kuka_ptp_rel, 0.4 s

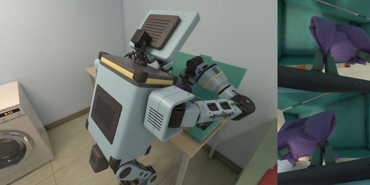R joints 102 30 -63 119 82 -94 83, 436 -51 1062, 19 31 -93, 6 -95 -31, 7. L joints 104 38 -65 123 85 -91 80, 431 87 1064, 20 -31 -93, -7 -95 31, 8. Torso joints 441. Base. Camera -306 -500 1547, 51 66 -55, 78 -62 -2

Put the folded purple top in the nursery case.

R: GRIP(6.0)
L: GRIP(4.4)
SET_base({forward 1.9, left -16.3, turn_left -0.03})
